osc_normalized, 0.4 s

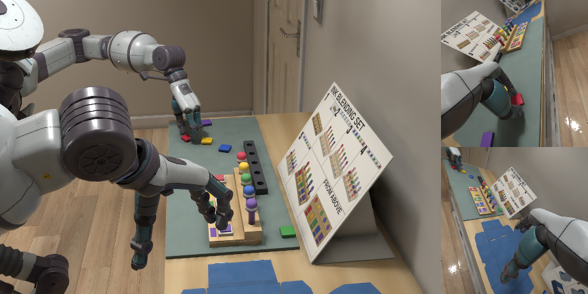R 499 -636 291, 0 0 -100, 87 50 0, 119, tips 21 -14 152, 30 130 154, 6 130 155. L 636 209 34, 1 -2 -100, -40 92 -2, 21, tips 22 -29 154, 22 -87 155, 9 -54 93. Base. Camera 443 -1235 763, 18 86 -48, 98 -22 -3

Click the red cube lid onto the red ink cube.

[0.000, 0.000, 0.000, 0.000, 0.000, 0.000, -1.00, 0.000, 0.000, 0.000, 0.000, 0.000, 0.000, 0.000, 0.000, 0.000, 0.002, 0.001, -0.036, 0.000, 0.000, 0.000, 0.67, 0.000, -0.015, 0.000, 0.004, 0.012, 0.000, 0.000, 0.000, 0.000, 0.000, 0.000, 0.000]
